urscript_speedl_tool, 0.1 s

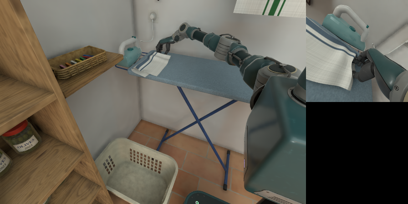R 58 420 1043, -22 97 10, -88 -24 40, 24, tips 15 28 124, 21 67 125, 4 67 125, -12 65 122, -28 67 109. Camera 1320, 0 63 78, 100 0 0

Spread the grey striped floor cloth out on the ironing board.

speedl(in_tool([0.001, -0.003, 0.010, 0.00, 0.00, 0.00]), a=5)
rq_move(222)
set_thumb([0.000, 0.000, 0.000])
set_index([0.000, 0.000, 0.000])
set_middle([0.000, 0.000, 0.000])
set_ring([0.000, 0.000, 0.000])
set_little([0.000, 0.000, 0.000])
